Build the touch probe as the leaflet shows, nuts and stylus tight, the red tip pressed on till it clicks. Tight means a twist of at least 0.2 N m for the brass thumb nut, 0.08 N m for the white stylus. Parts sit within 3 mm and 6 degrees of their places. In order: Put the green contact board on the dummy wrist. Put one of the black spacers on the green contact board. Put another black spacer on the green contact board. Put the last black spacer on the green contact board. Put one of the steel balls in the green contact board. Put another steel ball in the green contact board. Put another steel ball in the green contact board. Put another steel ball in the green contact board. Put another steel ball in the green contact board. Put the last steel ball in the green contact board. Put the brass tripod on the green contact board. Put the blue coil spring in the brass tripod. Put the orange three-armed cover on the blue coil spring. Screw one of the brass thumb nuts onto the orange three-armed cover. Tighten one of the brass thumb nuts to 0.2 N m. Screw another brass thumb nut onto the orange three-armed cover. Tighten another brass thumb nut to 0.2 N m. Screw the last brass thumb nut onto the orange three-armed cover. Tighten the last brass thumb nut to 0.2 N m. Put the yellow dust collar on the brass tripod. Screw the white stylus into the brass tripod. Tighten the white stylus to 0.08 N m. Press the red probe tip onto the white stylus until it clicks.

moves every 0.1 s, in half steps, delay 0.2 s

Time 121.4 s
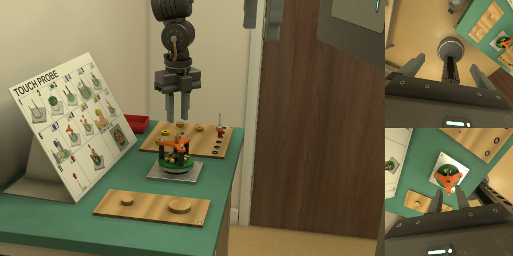C520 R492616577501600501579499562033e506518629 L528539466500600500482500598110e541454406

R469540601500436502500
R469540603500434502503
R469542601500436502500
R472544595500440500500
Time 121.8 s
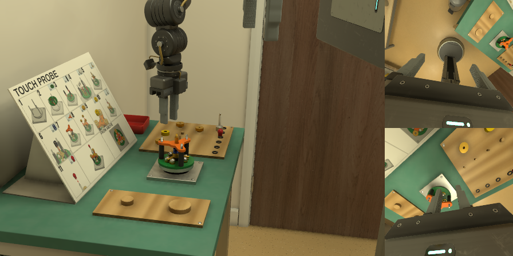C520 R486624597500600500546500589036e514520639 L528539466500600500482500598110e541454406

R479550576500452500500
R483552552500466502500e500516496
R492550527500482502500
R495540510
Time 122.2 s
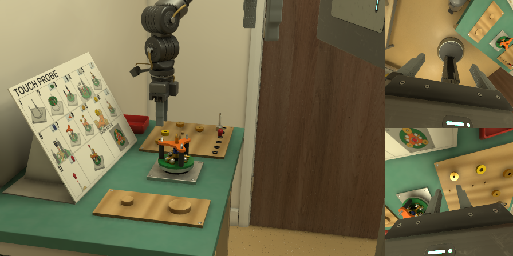C520 R481633614501600500512500599036e517523641 L528538466500600500482500598110e541454406

R500524502
R500510500
hold
hold
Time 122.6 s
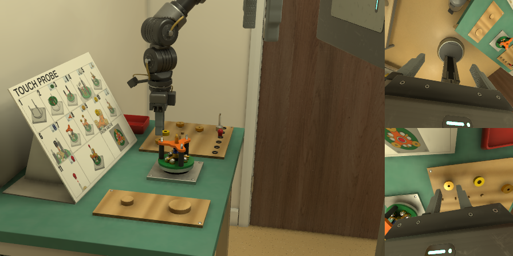C520 R480640616500600500507500600036e516525639 L528539466500600500482500598110e541454406

hold
hold
R500518500
R500536500500502500500
R502542500
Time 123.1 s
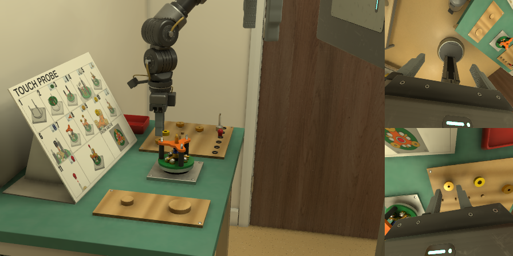C520 R480640616500600500507500600036e515526639 L528539466500600500482500598110e541454406

R500530500
R500516500
hold
hold
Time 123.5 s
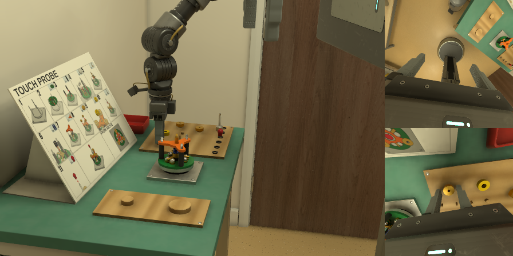C520 R480647616500600500508500600036e514530637 L528539466500600500482500598110e541454406

R500498500500500500483
hold
hold
hold
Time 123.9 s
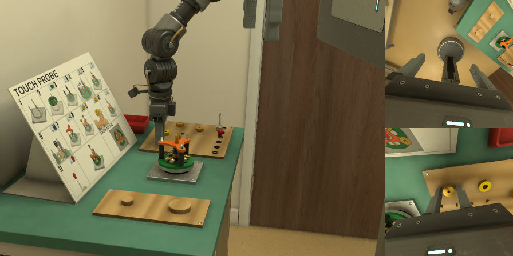C520 R480647616500600500508500600031e514530637 L528539466500600500482500598110e541454406

hold
hold
R499476494500496500490
R501454488500486500500
R501444470500454500500
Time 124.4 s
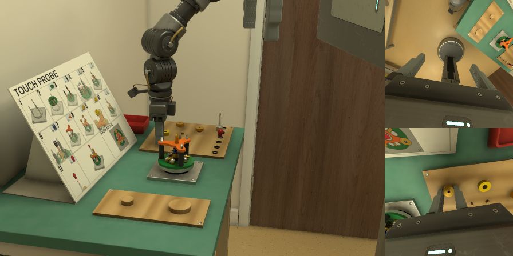C520 R480645615500600500506500600025e515530637 L528539466500600500482500598110e541454406

R504450453500420500500e494474501
R505456441500400500500e485478489
R505460439500396500500
R504460437500394498500e480482482
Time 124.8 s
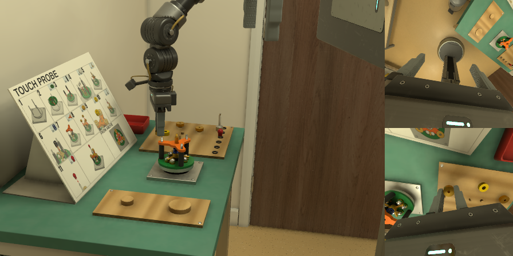C520 R480636608500600500465500594025e514524638 L528539466500600500482500598110e541454406

R504462437500396498500
R506460437500394500500
R506460437500396500500
R506460437500396500500
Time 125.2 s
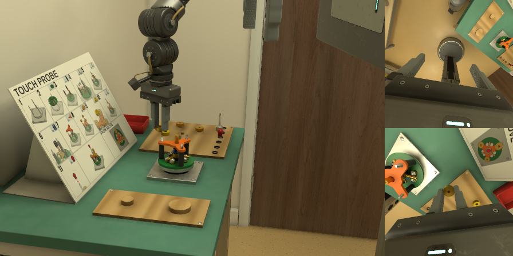C520 R481629597500600500413500549025e510520634 L528539466500600500482500598110e541454406

R504460437500394498500
R505462439500394498500e477484470
R505462439500394500500e477482468
R505466441500396500500e475478462
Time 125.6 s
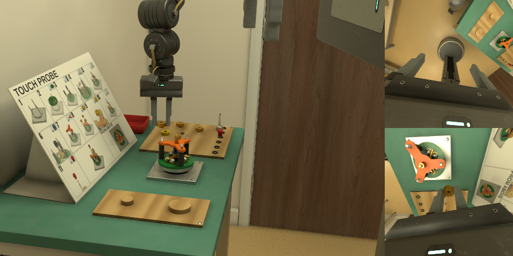C520 R482621585500600500402500481025e505515628 L528539466500600500482500598110e541454406

R503472446500400500500e472474456
R504496457500428500500
R504518474500462500500
R503522490
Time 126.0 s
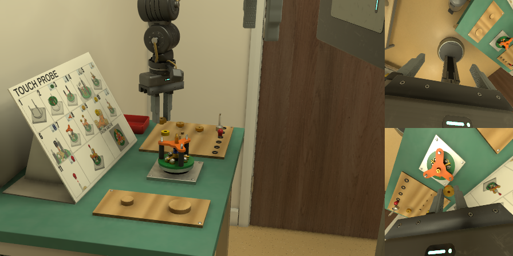C520 R483617574500600501434500425025e500511621 L528539466500600500482500598110e541454406

R500510498498496500500
hold
hold
hold
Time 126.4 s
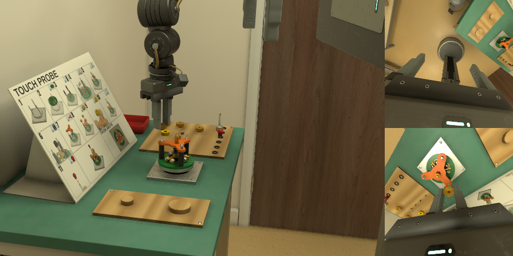C520 R483619573500600500436500423025e500513620 L528539466500600500482500598110e541454406

hold
hold
R498500498
hold
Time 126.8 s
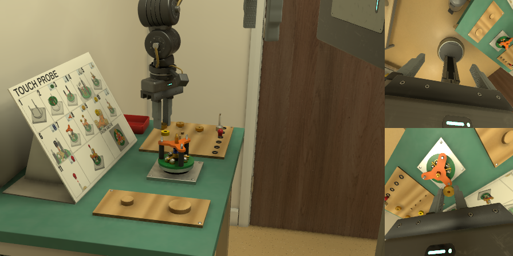C520 R483619573500600500436500423025e500513620 L528539466500600500482500598110e541454406

hold
R502498500
hold
hold
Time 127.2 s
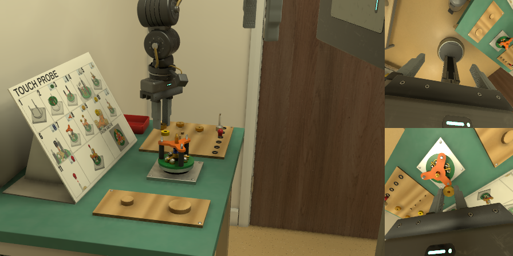C520 R483619573500600500436500423025e500513619 L528539466500600500482500598110e541454406

R500510500
R500522500
R500528500
R500524500
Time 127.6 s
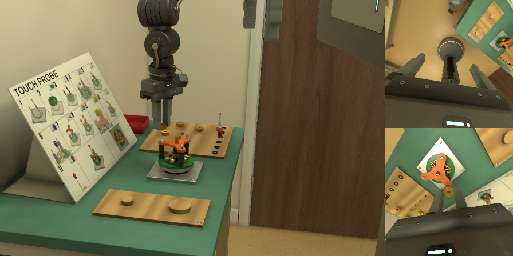C520 R483621573500600500436500423025e500515619 L528539466500600500482500598110e541454406

R500520500
R502518500
R500516500
R500514498
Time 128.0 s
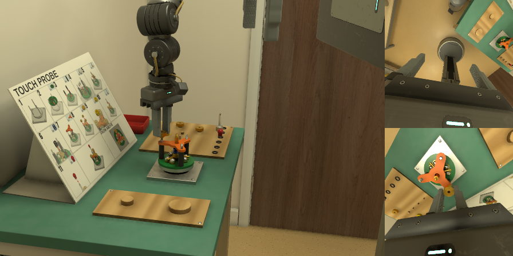C520 R483625573500600500436500423025e499518618 L528539466500600500482500598110e541454406

hold
R500504498500500500500
hold
hold
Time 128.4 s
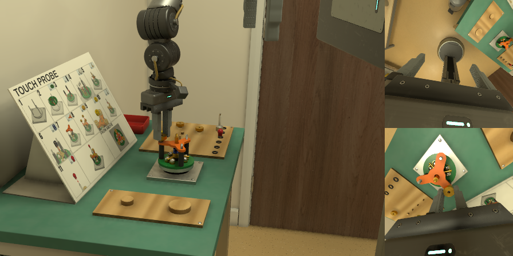C520 R483627573500600500436500423024e499519618 L528538466500600500482500598110e541454406

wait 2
R500502498500514500500
R500502498500540500500
R500502498500574500500
R500502498500606500500
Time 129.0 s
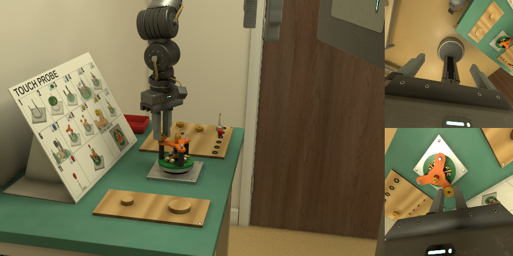C520 R483627573500600500429500430024e499519618 L528539466500600500482500598110e541454406

R500502498500624500500e507514509
R500502498500634500500
R500502498500634500500
R500502498500634500500
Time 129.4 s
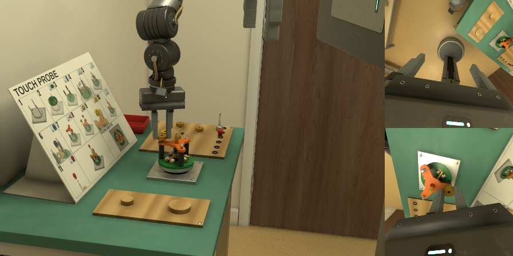C520 R483627573500600500400500497024e501522619 L528538466500600500482500598110e541454406

R500502498500634500500
R500502498500634500500
R500502498500634500500e507516505
R500502498500634500500
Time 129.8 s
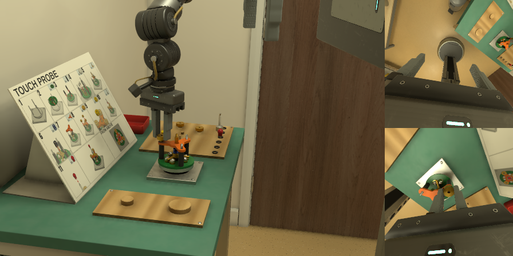C520 R483627573500600500434500575024e502526621 L528538466500600500482500598110e541454406

R500502498500634500500
R500502498500634500500
R500502496500634500500
R500502496500634500500e504514502
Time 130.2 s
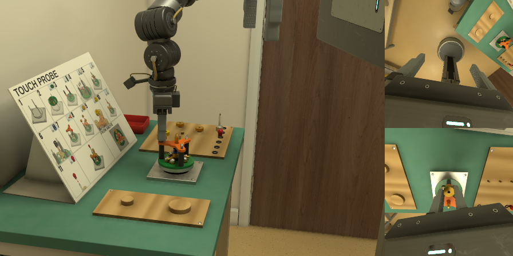C520 R483627573500600500526500597024e504530622 L528539466500600500482500598110e541454406

R500502496500634500500
R500502496500636500500
R500502496500634500500
R500502496498634500500
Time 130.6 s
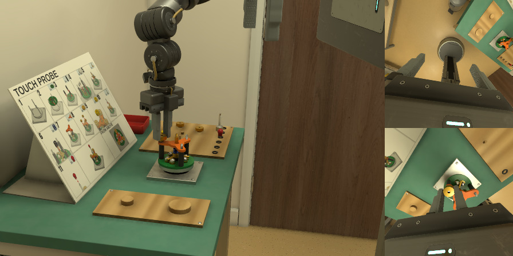C520 R483627573500600500586500551024e505532623 L528538466500600500482500598110e541454406

R500502496498634500500e504510502
R500502496498636500500e498496498
R500502496500634500500
R500502496500634500500e502506500
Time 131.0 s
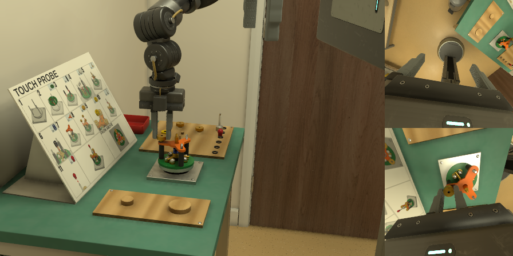C520 R483627573500600500594500467024e506534623 L528538466500600500482500598110e541454406

R500502496500634500500e498498498
R500502496498636500500
R498502498498616500500
R498502498500584500500
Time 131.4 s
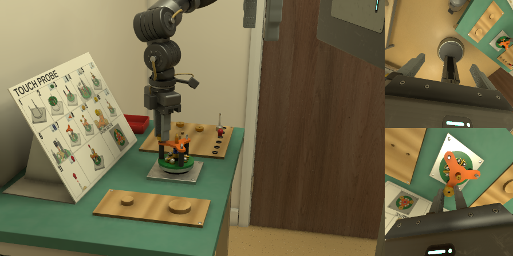C520 R483627573500600501535501406024e505534623 L528539466500600500482500598110e541454406

R498502498500548500500
Re498496498
hold
hold
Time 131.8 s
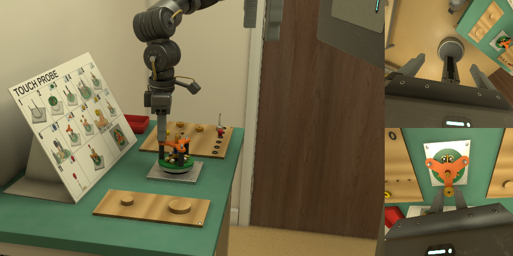C520 R483627573500600500496500400024e506535623 L528538466500600500482500598110e541454406

hold
R498500500
hold
hold
hold
R500500500
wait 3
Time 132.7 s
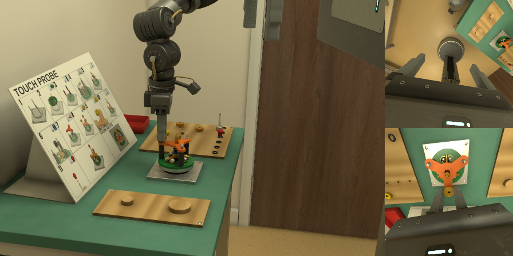C520 R483627573500600500496500400024e506535623 L528538466500600500482500598110e541454406

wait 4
R500500500500500500510
R500500500500500500507
hold
hold
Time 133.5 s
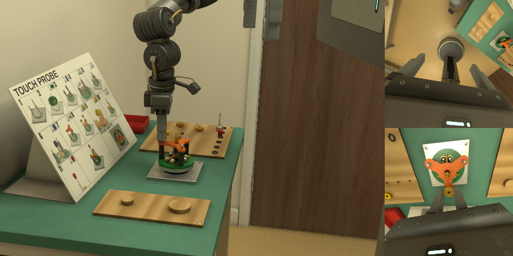C520 R483627573500600500496500400033e506535623 L528539466500600500482500598110e541454406

R500500500500498500500
R500500498500478500500
R500502498500450500500
R500502498500416500500
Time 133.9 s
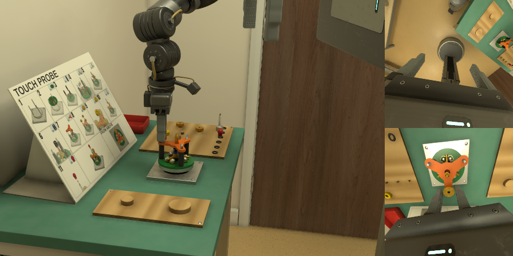C520 R483627573500600500500500400031e506535623 L528539466500600500482500598110e541454406

R500500498500390500500
R500498498498374500500e494482499
R500498498500372500500
R500500500500372502500
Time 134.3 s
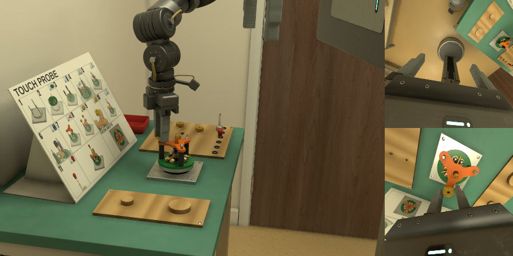C520 R483628573500600500562500421031e505533623 L528539466500600500482500598110e541454406

R500500500500370502500
R500500502500370500500e494480499
R500498500500370500500
R500498498500370500500
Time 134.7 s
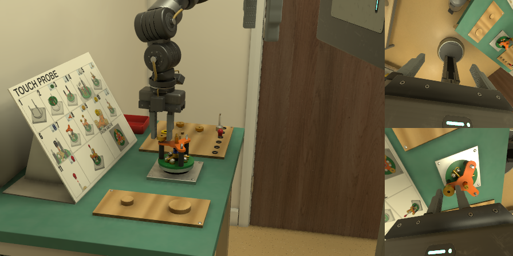C520 R483628573500600500600500495031e504530622 L528539466500600500482500598110e541454406

R502500500500370500500
R500500500500370500500e491480493
R502500500500372500500
R500498500500370500500
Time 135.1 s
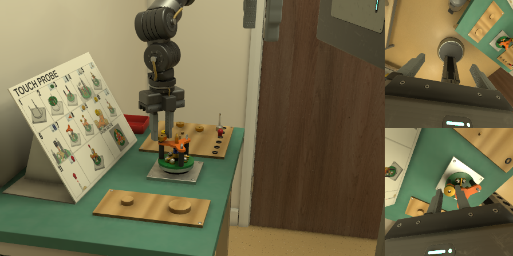C520 R483628573500600500561500579031e502527621 L528539466500600500482500598110e541454406

R502500500500370500500
R500500500500370500500e491478491
R500500500500370500500
R500498500500370500500
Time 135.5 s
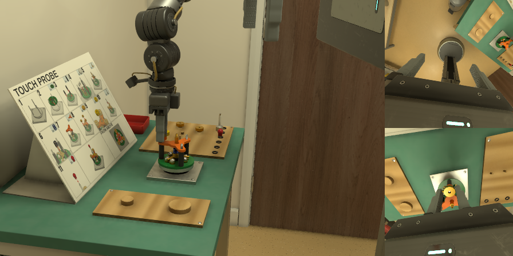C520 R483628573500600500491500600031e501523620 L528539466500600500482500598110e541454406

R502500500498370500500
R500500500498370500500
R500500500500370500500
R500498500500370500500e495494492
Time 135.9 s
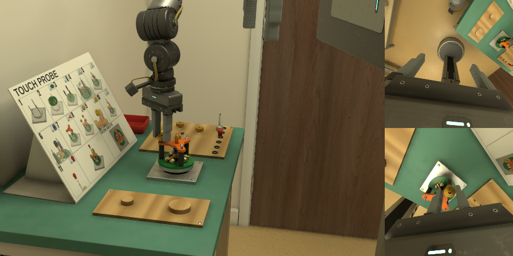C520 R483628573500600500419500559031e500520618 L528539466500600500482500598110e541454406

R500498500500370500500
R500500500500372500500e502504504
R500500500500374500500
R502500502500402500500
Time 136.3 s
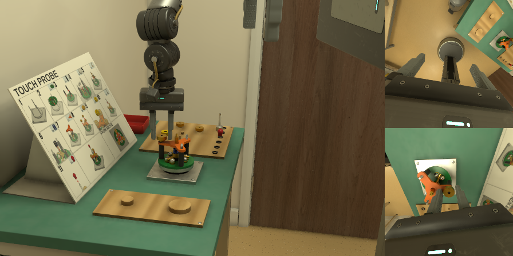C520 R483627573500600500403500477031e499519617 L528539466500600500482500598110e541454406

R500500500500434500486
R500500500500468500500
hold
hold
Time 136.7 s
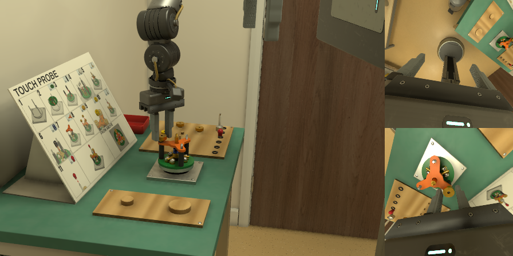C520 R484627573500600501426501433025e499518616 L528539466500600500482500598110e541454406

R498498498500502500500
R498498498500524500500
R498500498500552500490
R498500498500588500500
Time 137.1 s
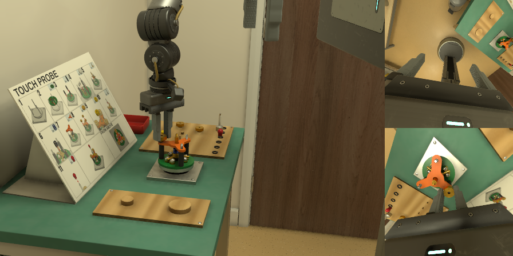C520 R483627573500600501424501435024e499518617 L528539466500600500482500598110e541454406

R498500498500614500500
R500500498500630500500e507516509
R500500500500632500500
R500500500500632500500
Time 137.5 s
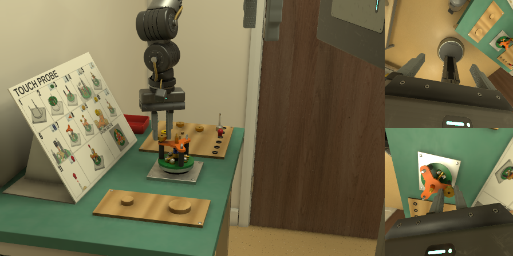C520 R483628573501600500400501498024e500521618 L528539466500600500482500598110e541454406

R500500498500632500500
R502500498500632500500
R502500498500632500500e507514507
R502500498500632500500
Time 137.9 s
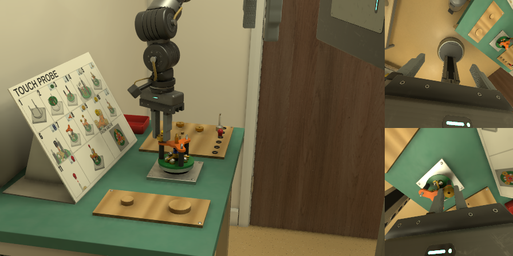C520 R483628573500600500434500575024e502525621 L528539466500600500482500598110e541454406

R502500498500634500500
R502500498500632500500
R502500496500632500500
R502500496500632500500
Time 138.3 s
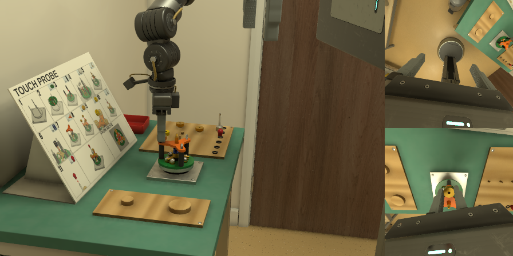C520 R483628573500600500515500599024e503528622 L528539466500600500482500598110e541454406

R502500496500632500500e504512502
R502500496500632500500
R502500496500632500500
R501500494500634500500
